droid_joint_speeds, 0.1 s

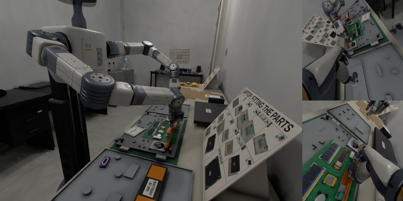R joints 66 14 -84 66 95 -54 -50, 565 49 9, 0 -2 -100, -2 100 -2, 1, tips 17 35 106, 18 59 108, 7 44 64, -10 43 58, -22 41 52. L joints 106 67 -132 96 -46 44 106, 495 323 90, 0 0 -100, -27 96 0, 34, tips 15 -13 109, 15 -80 110, 6 -44 75, -10 -40 66, -21 -39 60. Torso joints 715. Base. Camera 693 -665 380, -32 90 -30, 94 34 3

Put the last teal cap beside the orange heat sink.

[0.00, -0.02, 0.00, -0.04, 0.01, -0.01, -0.02, 0.88, 0.000, -0.033, -0.009, -0.010, 0.045, 0.010, 0.000, 0.000, 0.021, 0.003, 0.006, 0.025, -0.004, 0.000, 0.020, -0.02, -0.01, 0.01, -0.03, 0.02, 0.01, -0.02, 0.65, 0.000, 0.000, 0.000, 0.000, 0.000, 0.000, 0.000, 0.000, 0.000, 0.000, 0.000, 0.000, 0.000, 0.000, 0.000, 0.001, 0.000, 0.000, 0.00]
